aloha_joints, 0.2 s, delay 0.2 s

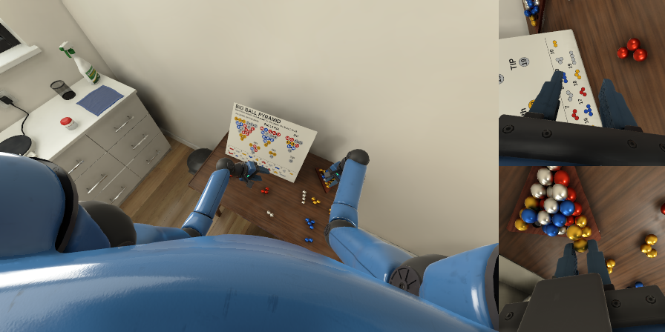R joints 17 16 77 4 -95 35, 504 -334 74, -3 8 -100, -79 -62 -2, 17. L joints -9 0 87 46 -66 26, 484 1 97, 25 -71 -65, -36 56 -75, 49. Torso joints 796. Base. Head 9 62. Camera 95 9 903, 47 7 -88, 15 -99 0
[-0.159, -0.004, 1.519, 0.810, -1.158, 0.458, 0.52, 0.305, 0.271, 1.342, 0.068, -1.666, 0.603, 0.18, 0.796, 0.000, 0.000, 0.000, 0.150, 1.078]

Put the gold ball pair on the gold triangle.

[-0.159, -0.003, 1.518, 0.811, -1.158, 0.458, 0.52, 0.303, 0.274, 1.305, 0.067, -1.627, 0.602, 0.00, 0.796, 0.000, 0.000, 0.000, 0.151, 1.078]
